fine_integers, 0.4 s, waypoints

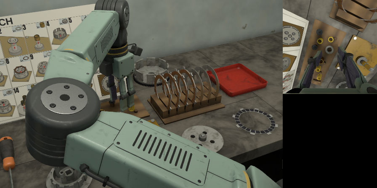R 771 11 66, 0 0 -100, -97 -22 0, 47. Base. Camera 167 286 538, 71 -41 -57, -51 -86 -3
77054,1076,6610,24538,-19547,8,4699,0,0,0

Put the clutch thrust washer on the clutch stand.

77226,1077,6273,24729,-19348,101,4684,-8,0,0
